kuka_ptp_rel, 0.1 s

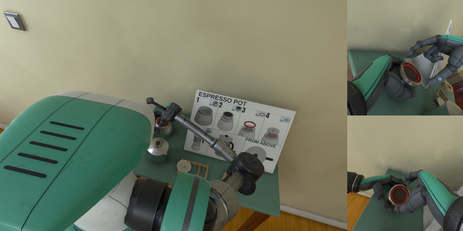R joints 69 33 -73 107 35 -72 83, 531 6 104, 4 31 -95, 100 -8 2, 75, tips 15 2 125, 24 92 126, 7 92 126, -10 40 66, -22 39 60. L joints 29 13 -17 71 95 -62 -3, 533 11 45, -34 -90 -26, -94 35 -1, 78, tips 15 1 125, 21 -90 127, 4 -95 125, -13 -97 122, -28 -93 108. Torso joints 261. Base. Camera -124 -202 876, 66 16 -74, 29 -96 4

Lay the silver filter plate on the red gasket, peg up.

R: PTP_REL {A1 -0.02, A2 2.02, A3 0.07, A4 2.29, A5 0.93, A6 0.09, A7 -1.68}
R: GRIP(70.4)
R: SET_thumb({thumb_x 0.0, thumb_y 2.0, thumb_z 0.0})
R: SET_index({index_x 0.0, index_y -2.2, index_z 0.0})
R: SET_middle({middle_x 0.0, middle_y -2.1, middle_z 0.0})
L: GRIP(63.4)
